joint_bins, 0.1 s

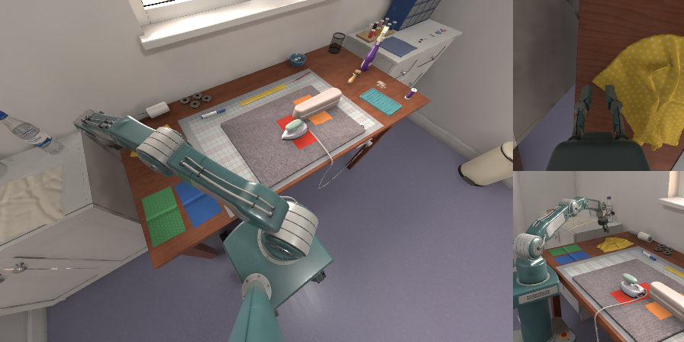R joints -30 66 40 -7 57 23, 686 365 59, 29 5 -95, 17 -98 0, 20. Base. Camera -2 122 665, 41 -26 -87, -54 -84 0

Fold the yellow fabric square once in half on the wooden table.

128 130 130 128 125 129 72 128 128 128
